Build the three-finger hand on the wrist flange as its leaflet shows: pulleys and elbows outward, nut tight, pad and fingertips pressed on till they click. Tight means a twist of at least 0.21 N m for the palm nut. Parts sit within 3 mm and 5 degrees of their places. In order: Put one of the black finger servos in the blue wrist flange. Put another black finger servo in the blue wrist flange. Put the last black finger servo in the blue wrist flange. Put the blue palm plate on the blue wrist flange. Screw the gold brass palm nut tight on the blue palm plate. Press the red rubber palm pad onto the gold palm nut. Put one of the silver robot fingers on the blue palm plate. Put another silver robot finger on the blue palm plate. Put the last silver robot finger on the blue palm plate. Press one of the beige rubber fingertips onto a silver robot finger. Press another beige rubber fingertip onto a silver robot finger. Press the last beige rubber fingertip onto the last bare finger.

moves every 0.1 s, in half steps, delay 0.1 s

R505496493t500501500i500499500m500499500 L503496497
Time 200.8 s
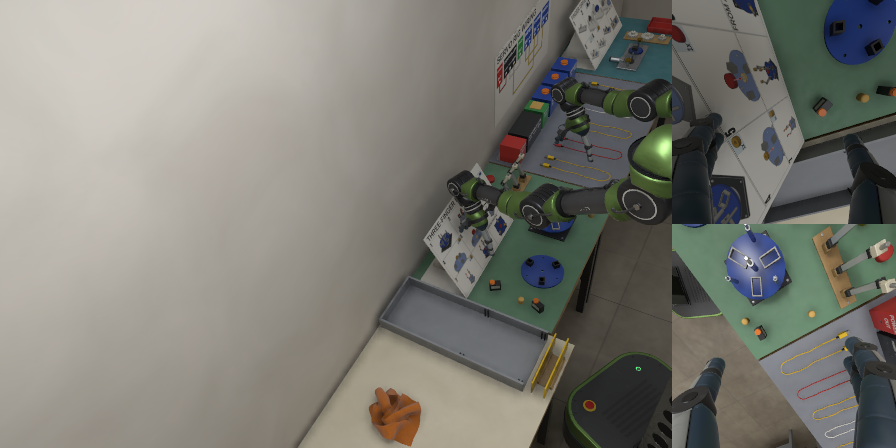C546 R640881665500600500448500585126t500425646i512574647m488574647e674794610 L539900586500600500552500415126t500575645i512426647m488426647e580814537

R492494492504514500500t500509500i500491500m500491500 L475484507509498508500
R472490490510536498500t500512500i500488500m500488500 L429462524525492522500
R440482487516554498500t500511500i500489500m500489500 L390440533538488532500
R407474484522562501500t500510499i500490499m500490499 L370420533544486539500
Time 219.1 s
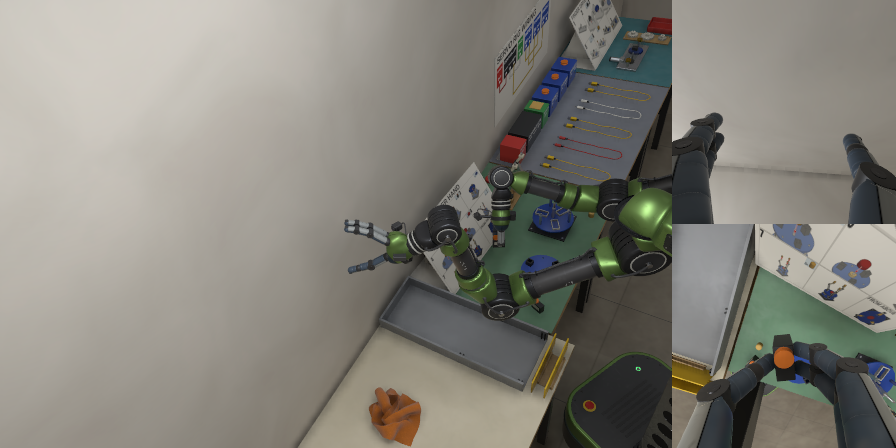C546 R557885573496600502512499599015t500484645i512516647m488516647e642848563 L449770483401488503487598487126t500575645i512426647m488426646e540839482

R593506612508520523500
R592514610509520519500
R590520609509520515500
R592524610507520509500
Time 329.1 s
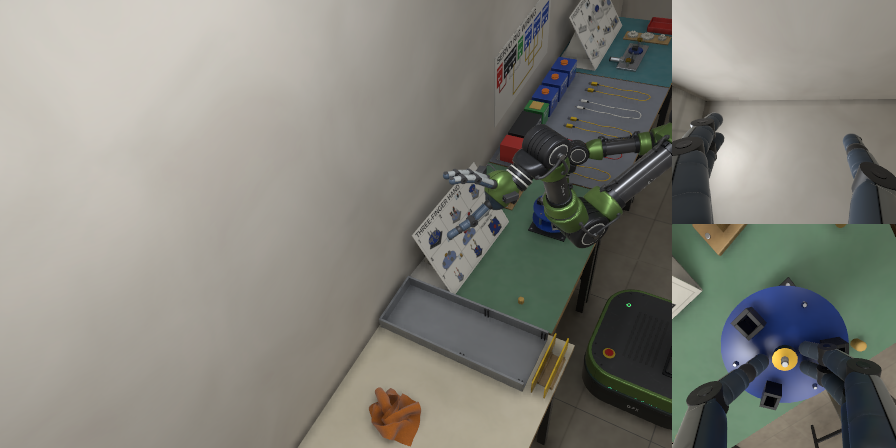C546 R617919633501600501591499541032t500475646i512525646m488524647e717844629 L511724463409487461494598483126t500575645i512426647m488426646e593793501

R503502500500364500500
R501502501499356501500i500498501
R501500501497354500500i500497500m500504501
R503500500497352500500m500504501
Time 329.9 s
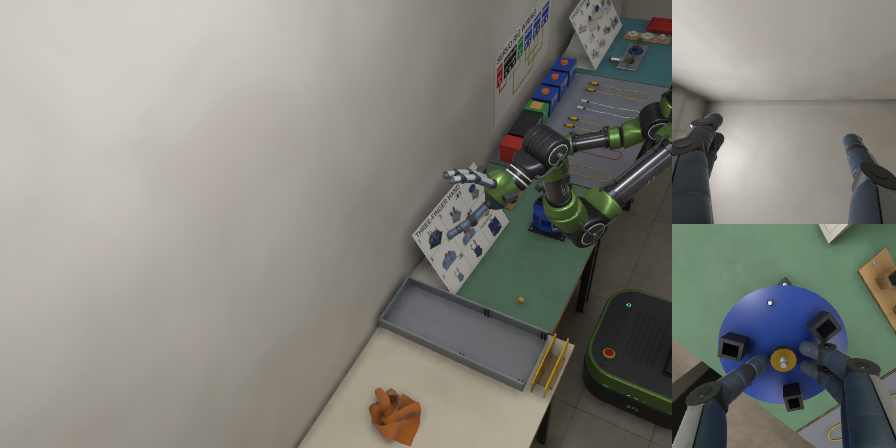C546 R618919634499600501457498590032t500475645i512524646m488525647e694837634 L511724464409488461494598483126t500575645i512426647m488426646e593793501

R503500500500354497500
R501500501500354497500
R501498501502356496500
R501498501503354497500m500503500
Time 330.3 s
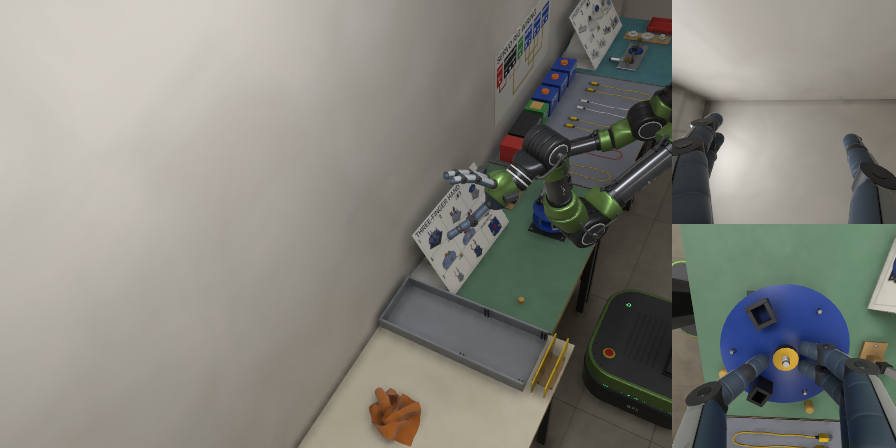C546 R618919633498600500405498530031t500474646i512524647m488521646e683832632 L511724463409488461494598483126t500575645i512426647m488426646e593793501

R501498501503354497500
R501498501501354499500m500504501
R501498501501354499500m500501500
R504498502503354500500
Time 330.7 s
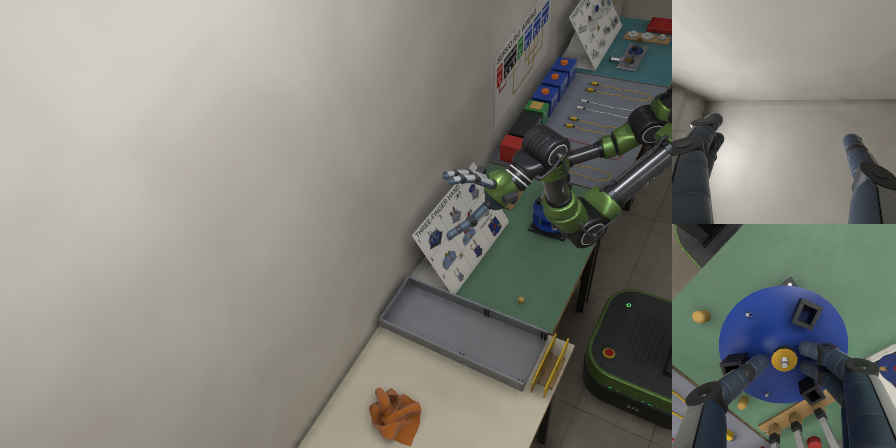C546 R617919634499600499413498450033t500474646i512524647m488525647e683832627 L511724463409488461494598483126t500575645i512426647m488426646e593793501

R504498502503354500500
R504498502503354500500
R504500502503354500500
R503500500504354502500
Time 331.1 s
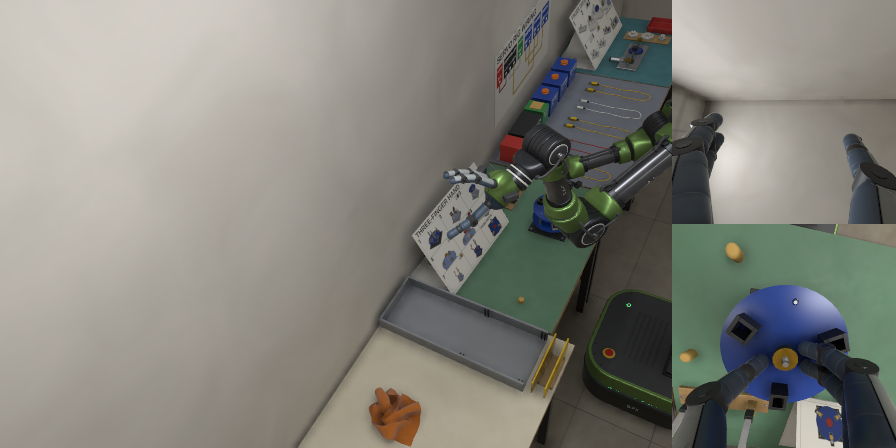C546 R617919634500600498478498402033t500474646i512524646m488525646e695838624 L511724464409487461494598483126t500575645i512426647m488426646e593793501

R501500499503354503500
R501500499503354503500
R501500499501362504500
R501500501501400504500m500502501
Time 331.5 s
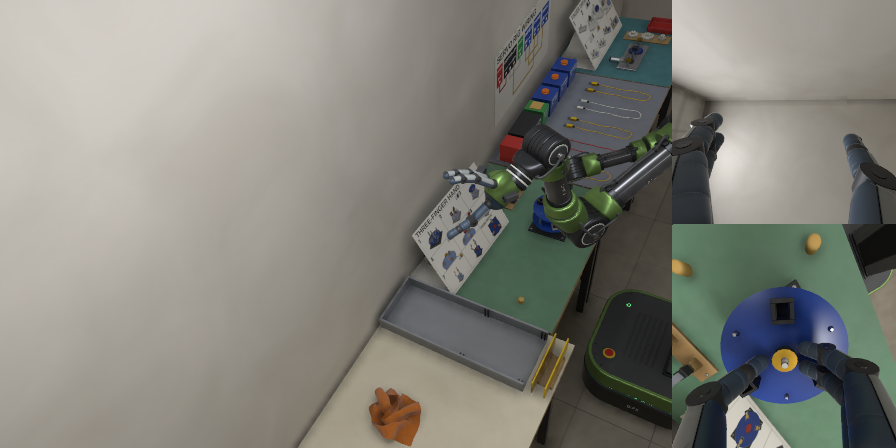C546 R617919634502600499557498418032t500474646i512524647m488524646e709842625 L511724464409487461494598483126t500575645i512426647m488426646e593793501

Rm500501500
hold
hold
hold
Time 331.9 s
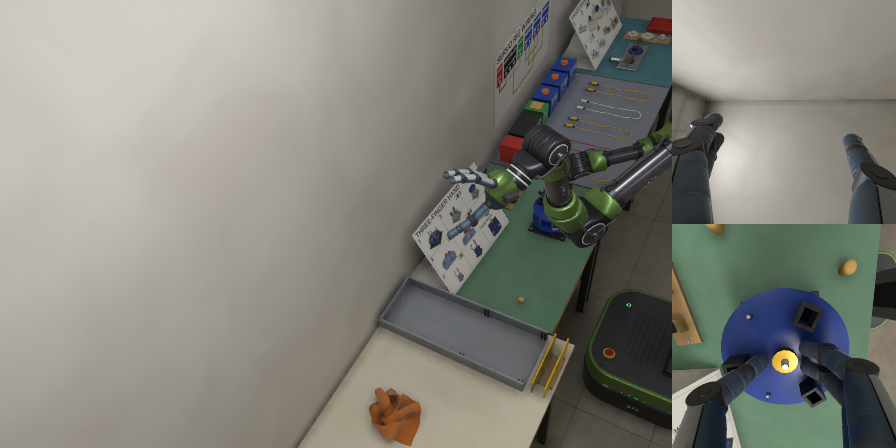C546 R617919634500600500581500441033t500474646i512524647m488525646e716844626 L511724464409487461494598483126t500575645i512426647m488426646e593793501

hold
R503498500t500505500i500495500m500496500
hold
Rt500505500i500495500m500496500
Rt500505500i500495500m500496500
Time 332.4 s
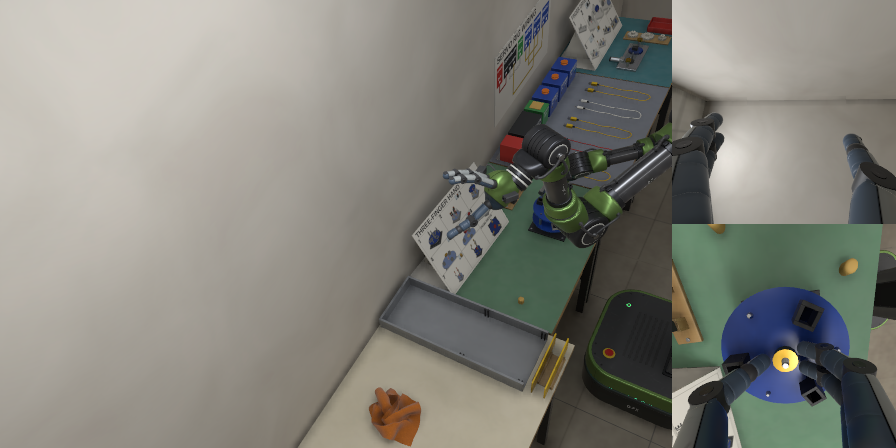C546 R617919634500600500581500441027t500478646i512521647m488522646e716844626 L511724464409488461494598483126t500575645i512426647m488426646e593793501

Rt500505500i500495500m500496500
Rt500501500i500495500m500496500
R504500499500524500500i500500499m500496501
R504502499500568500500t500505498i500496498m500498499
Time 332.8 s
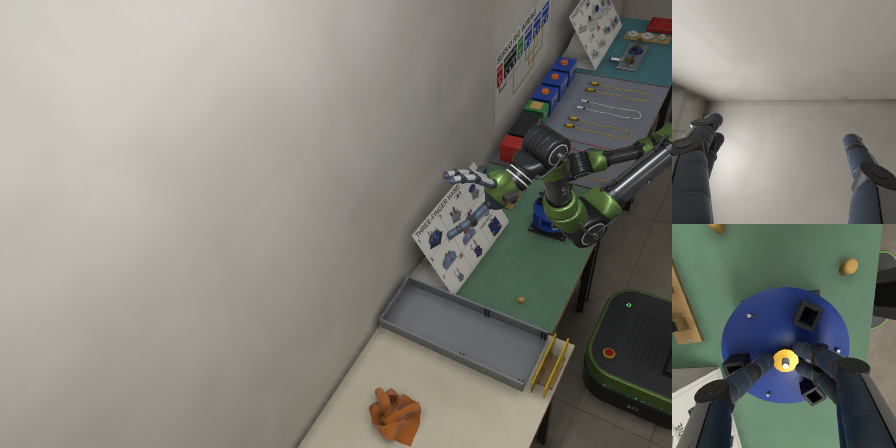C546 R617919634500600500581500441020t500481646i512518647m488519646e716844626 L511724464409488461494598483126t500575645i512426647m488426646e593793501

R503502500499612501500t500515494i500490496m500492497
R503500500499638501500t500524489i500484494m500487494
R503498500500646500500t500526488i500483494m500485494
R503498500501650499500t500524489
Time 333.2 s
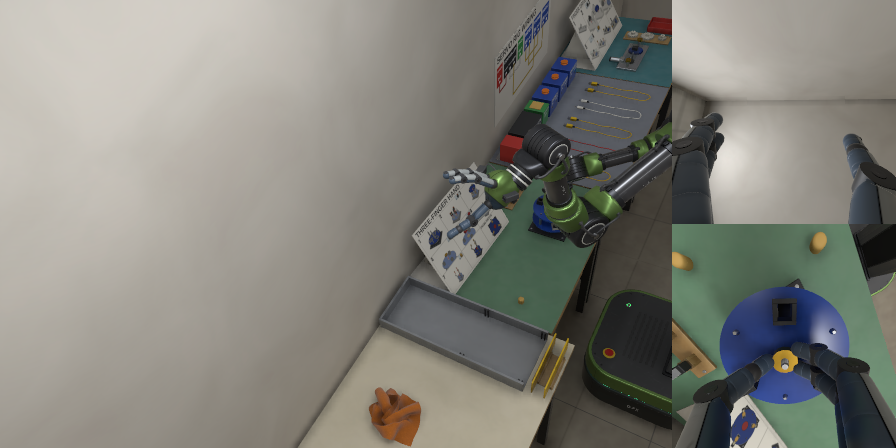C546 R617919634499600499543499410017t500482645i512516646m488516646e709842625 L511724464409488461494598483126t500575645i512426647m488426646e593793501

R504496499501650499500t500523490
R503496497501650499500
R501496499501650499500
R501496499499650499500
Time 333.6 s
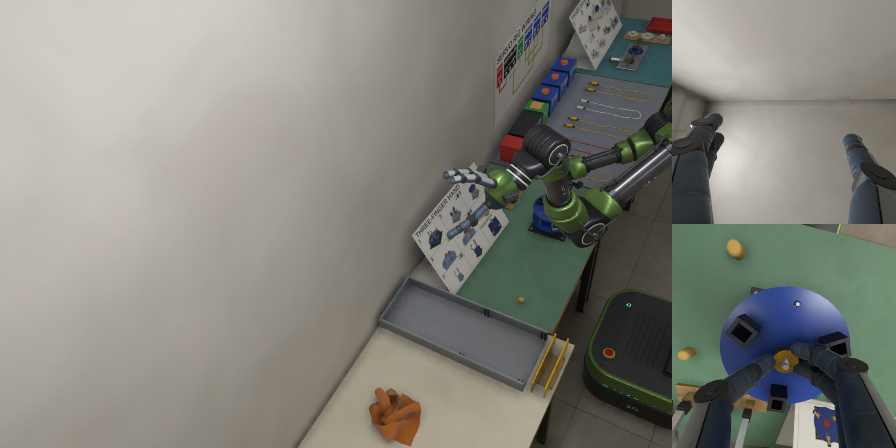C546 R618919634498600499461499408016t500482644i512515646m488516646e694837624 L511724464409487461494598483126t500575645i512426647m488426646e593793501

R501496499499650499500
R503496500499650499500
R503496500499650499500
R501496501497650500500
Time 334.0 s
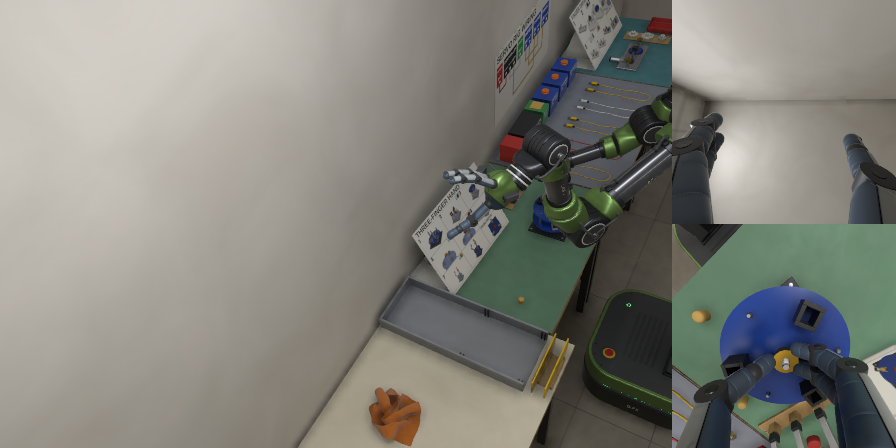C546 R618919633498600501405498469016t500483644i512515646m488516646e683831627 L511724464409488461494598483126t500575645i512426647m488426646e593793501

R501496501497650500500
R501496501497650500500
R501498501497652500500
R501498501496652501500
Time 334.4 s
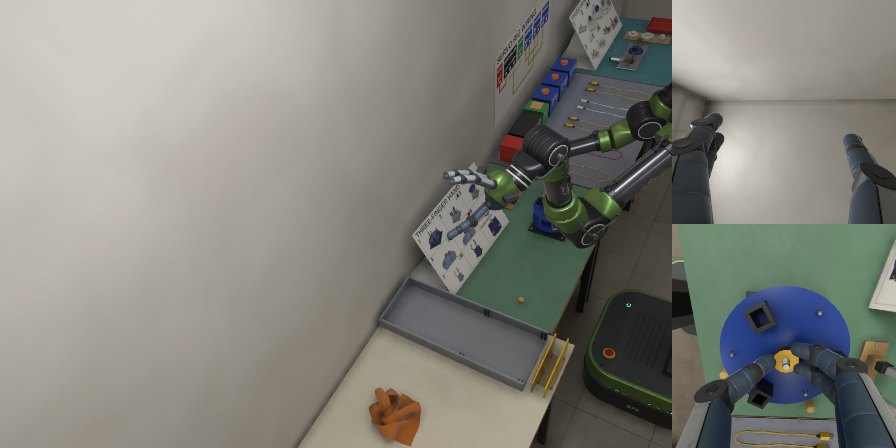C546 R618919633499600502413498550016t500483644i512516646m488517646e684832632 L511724463409488461494598483126t500575645i512426647m488426646e593793501

R501498501496652501500
R503496503497652503500i500483493m500484493
R503496503497652503500
R503496503497652503500
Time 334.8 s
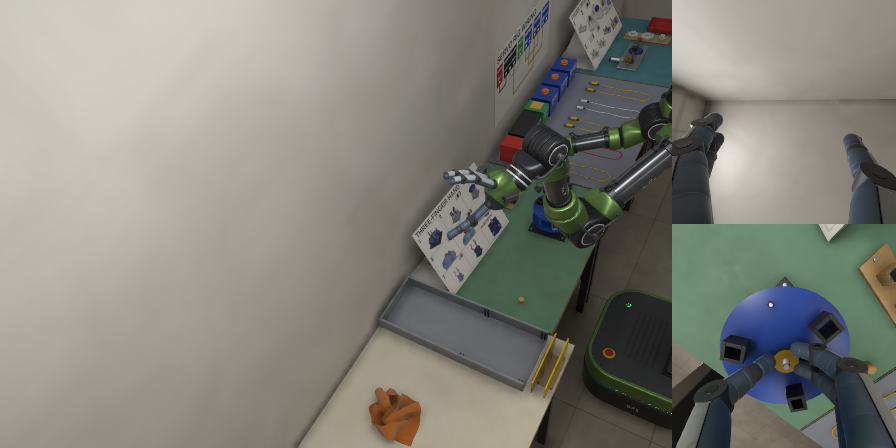C546 R617919633500600502480498598016t500483645i512515646m488517646e695837634 L511724463409487461494598483126t500575645i512426647m488426646e593793501

R504496502497646503500
R510498502497632503500i500488495m500481492
R513498499497614503500i500491496m500479491
R513498496497600503500
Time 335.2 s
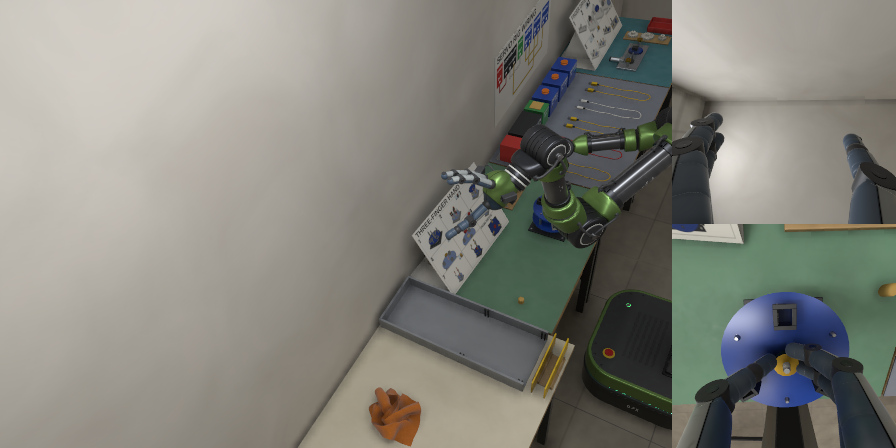C546 R616919634501600502557498582014t500484644i512510645m488520646e709842631 L510724464409488461494598483126t500575645i512426647m488426646e593793501

R512498495497588503500i500493497m500477491
R512498495499576501500
R510498493499556501500
R510500491499534501500t500520491i500497499m500477491
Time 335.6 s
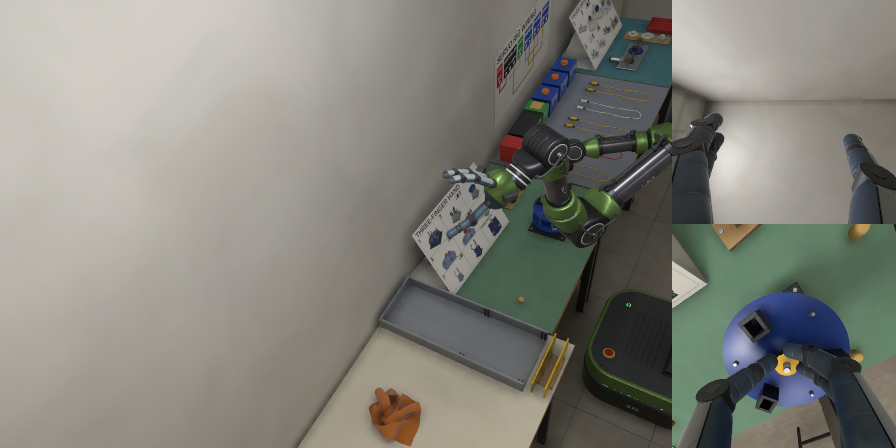C546 R616919634500600500591500542011t500485644i512507644m488520646e716844629 L511724464409487461494598483126t500575645i512426647m488426646e593793501

R510502491
Ri500492495m500481493
hold
hold
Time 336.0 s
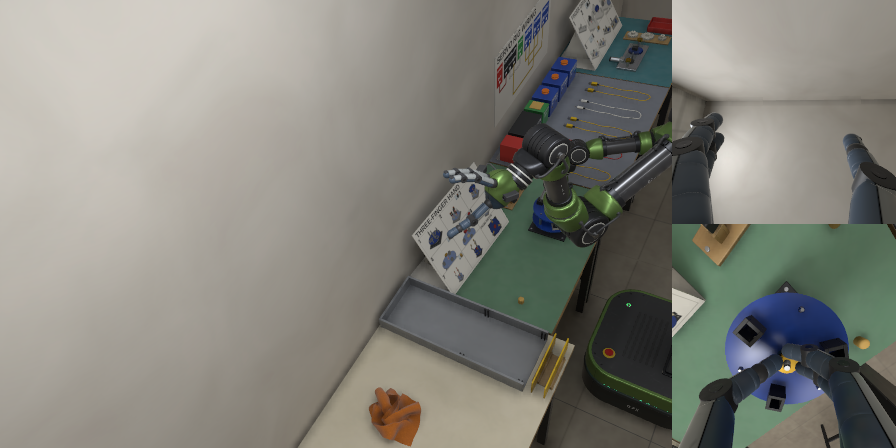C546 R616918635499600500596501529005t500490642i512506644m488519646e718844629 L511724464409487461494598483126t500575645i512426647m488426646e594793501

Rt500512495i500493497m500485496
Rt500504499i500498499m500495499
Rt500499500i500501500m500501500
Rt500498500i500502500m500502500
Rt500496500i500504500m500502499
Rt500495501i500506501m500503500
Rt500487503i500517503m500506500
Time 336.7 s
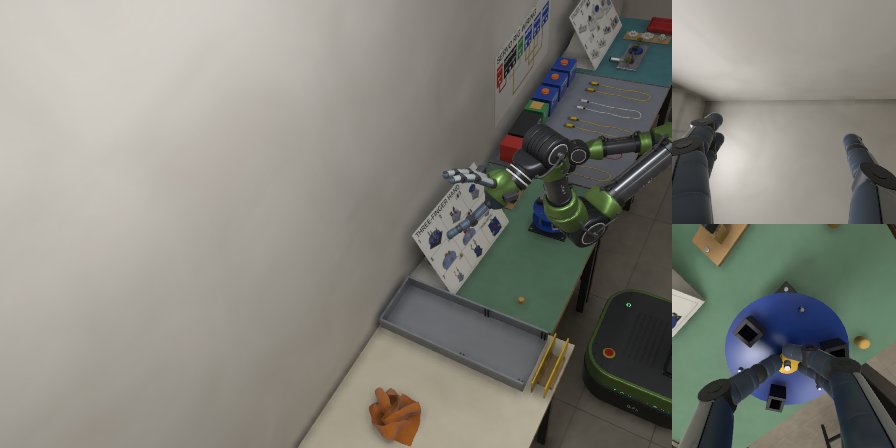C546 R616918635499600501596501528008t500490641i512507643m488522646e718844628 L511724464409487461494598483126t500575645i512426647m488426646e593793501

Rt500484504i500521503
R510504491t500485503i500524504m500502500
Rt500494501i500523504m500498500
Rt500500501i500510502
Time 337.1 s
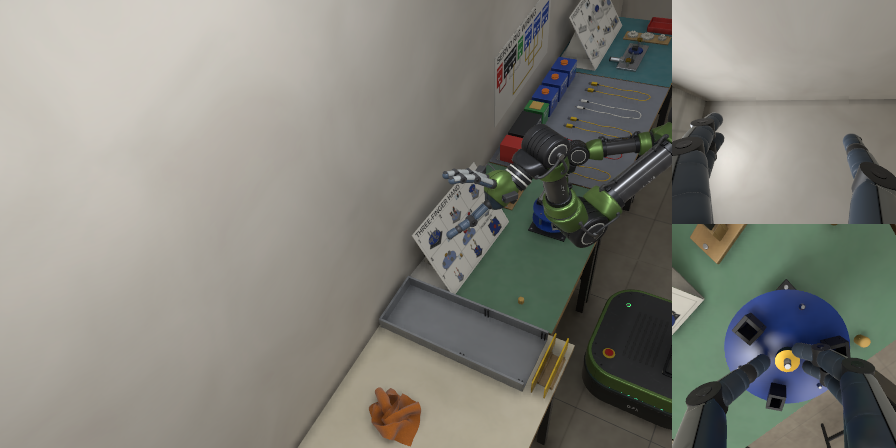C546 R617919633500600500596500528033t500474645i512521645m488527646e718844628 L511724463409488461494598483126t500575645i512426647m488426646e594793501

Ri500507502
hold
Ri500505502
hold
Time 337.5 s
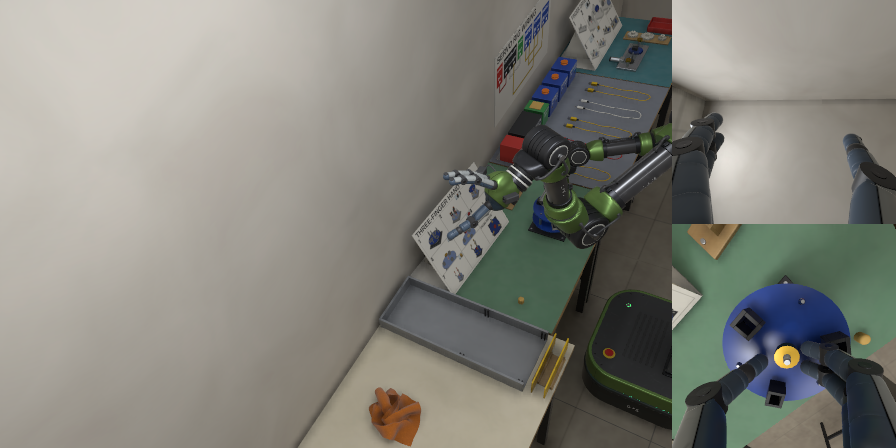C546 R617918633500600500596500528034t500474646i512527646m488525646e718844628 L511724463409488461494598483126t500575645i512426647m488426646e593793501

Ri500504502
hold
R504482504i500504501
R504444504
